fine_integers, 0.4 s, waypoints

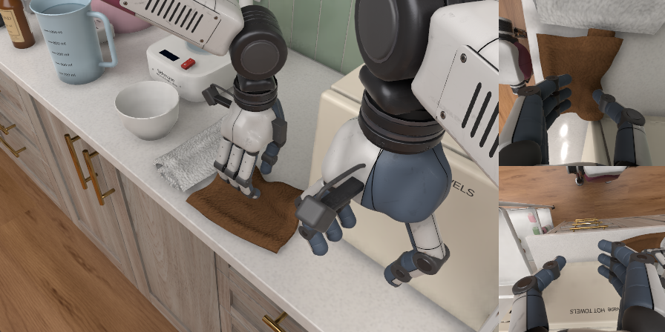R 510 -165 1096, 0 0 -100, 0 100 0, 50, tips 0 -35 144, 23 33 146, 0 33 146, -23 33 146. L 632 91 925, 0 -1 -100, 100 2 0, 32, tips 0 26 145, 23 -24 147, 0 -24 146, -23 -24 147. Camera 247 -270 1460, 51 50 -70, 70 -72 0
51030,-16465,109628,5,31413,3,4991,0,-3456,14442,2303,3305,14616,0,3305,14616,-2303,3305,14616,63238,9118,92516,21949,22377,-53,3244,0,2628,14488,2303,-2415,14675,0,-2386,14648,-2303,-2410,14660

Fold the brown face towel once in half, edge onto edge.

51042,-16473,109604,11,31415,4,5043,0,-3502,14449,2303,3281,14662,0,3281,14662,-2303,3281,14662,58996,9172,93516,21966,22401,-74,3228,0,2685,14462,2303,-2484,14699,0,-2323,14620,-2303,-2477,14681
